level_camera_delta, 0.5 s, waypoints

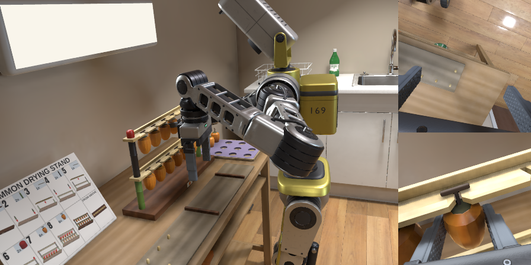R -152 433 1467, -80 24 54, 56 0 83, 48. L -30 358 818, 0 100 0, -29 0 -96, 110. Base. Camera 1489, -3 31 95, 100 9 0

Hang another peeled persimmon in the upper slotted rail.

R501501500500500500519 B500500500
